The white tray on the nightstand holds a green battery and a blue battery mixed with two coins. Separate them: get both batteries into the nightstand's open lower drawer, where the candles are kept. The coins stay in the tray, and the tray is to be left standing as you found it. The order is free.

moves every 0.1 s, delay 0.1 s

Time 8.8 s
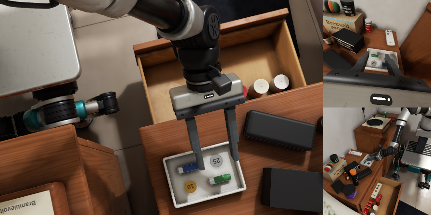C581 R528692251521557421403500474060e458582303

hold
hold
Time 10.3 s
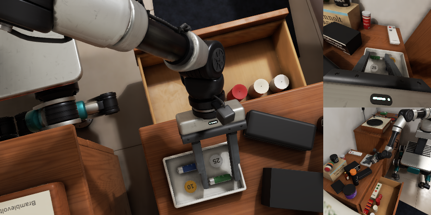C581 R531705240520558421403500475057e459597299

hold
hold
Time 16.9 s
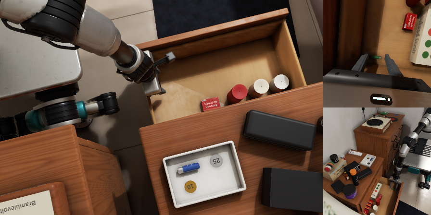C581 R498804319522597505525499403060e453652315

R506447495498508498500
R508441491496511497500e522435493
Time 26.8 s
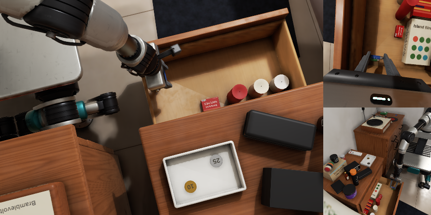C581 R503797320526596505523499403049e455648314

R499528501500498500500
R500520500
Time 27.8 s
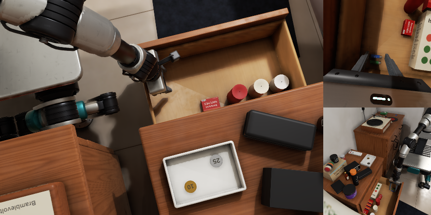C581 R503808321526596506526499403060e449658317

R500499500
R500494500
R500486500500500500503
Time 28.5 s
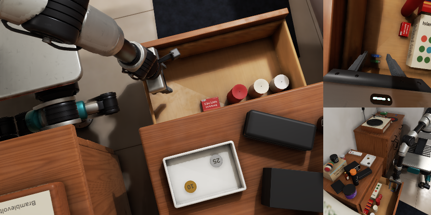C581 R503799320527596505524499403072e456645312

R504441495498508497500
R504438493497511495517
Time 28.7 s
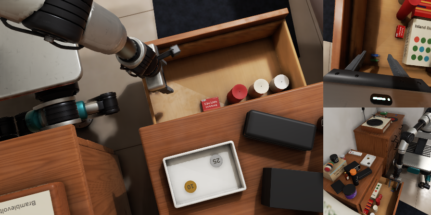C581 R504789320528596504521498402088e459634310

R504436492496514494500e514437502
R504438490495515494512
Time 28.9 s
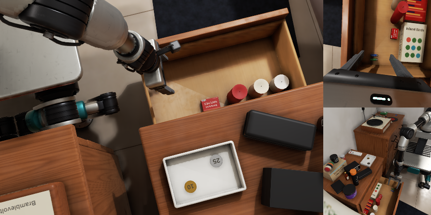C581 R504781319531595501516496401105e461628309

R505443489495516494500
R505449488495515494507
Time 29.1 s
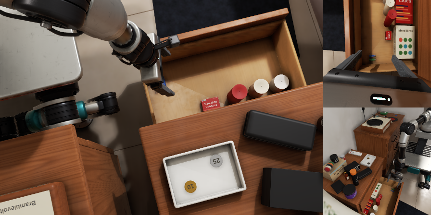C581 R505770317534594496507493401117e463618310

R505458489496514494500
R504465491497511495503
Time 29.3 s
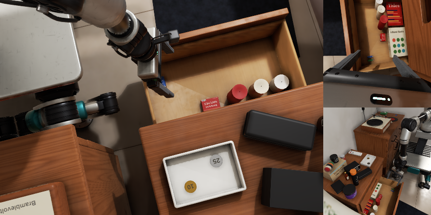C581 R506760315537592490497490401124e464609311

R503473492497509496500
R502480494497507497500
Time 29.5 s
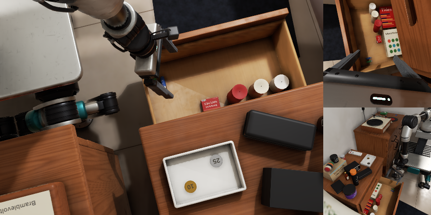C581 R506754313539591485490488401127e464603312

R501488496
R501495498499502499500
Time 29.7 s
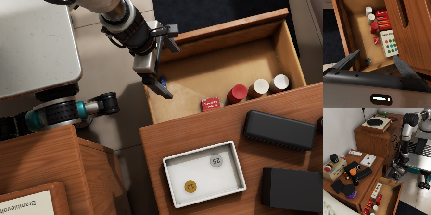C581 R507749312541589481484486402127e464599313

hold
hold
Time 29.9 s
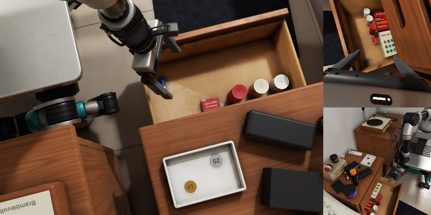C581 R507748312541589480483486402127e464599313

R500500500
hold
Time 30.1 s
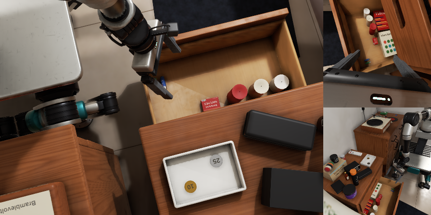C581 R507748312541589480483486402127e464599313

hold
hold
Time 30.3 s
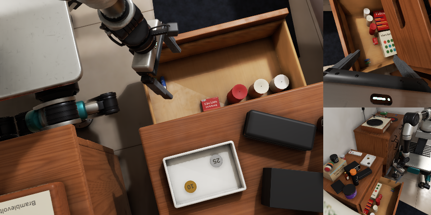C581 R507748312541589480483486402127e464599313

hold
hold
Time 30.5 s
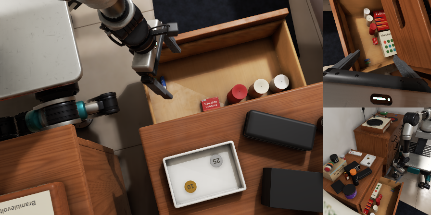C581 R507748312541589480483486402127e464599313

hold
hold
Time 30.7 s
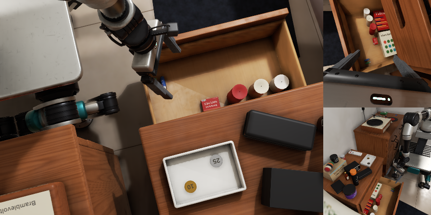C581 R507748312541589480483486402127e464599313

done
